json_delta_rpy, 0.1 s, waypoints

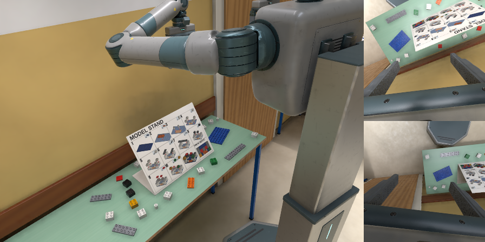R 456 -262 565, 0 0 -100, 0 100 0, 128. L 571 127 502, 0 0 -100, 0 100 0, 128. Base. Camera -407 652 853, 76 -38 -52, -49 -87 -8

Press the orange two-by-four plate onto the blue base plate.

{"right": {"position": {"x": -1.0, "y": 2.2, "z": 1.0}, "rotation": {"roll": -0.2, "pitch": -0.2, "yaw": 0.0}}, "left": {"position": {"x": -1.0, "y": 2.2, "z": 0.5}, "rotation": {"roll": -0.2, "pitch": -0.1, "yaw": 0.0}}, "base": {"forward": 15.2, "left": -15.3, "turn_left": 0.1}}
